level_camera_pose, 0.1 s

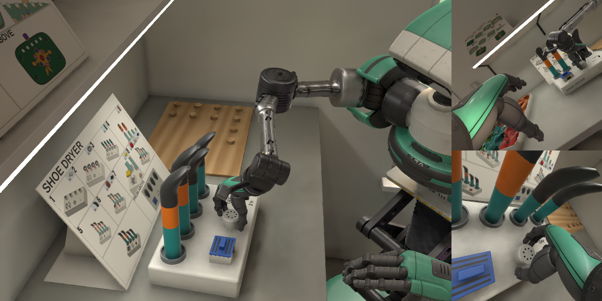R 19 730 840, 0 100 0, -59 0 81, 54, tips 15 12 124, 24 81 125, 6 81 125, -10 41 63, -21 39 57. L 252 605 520, -59 79 18, 75 62 -24, 96, tips 15 12 123, 21 -106 124, 4 -106 125, -13 -107 122, -28 -104 102. Base. Camera 806, 0 54 84, 100 -1 0
R505682460500600500441500581054t500500500i500500500m500500500r500500500l500500500 L563651380441579518575562476096t500500500i500500500m500500500r500500500l500500500 B500500500

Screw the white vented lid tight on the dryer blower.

R505682460500600500440500580054t500501500r500500502l500500503
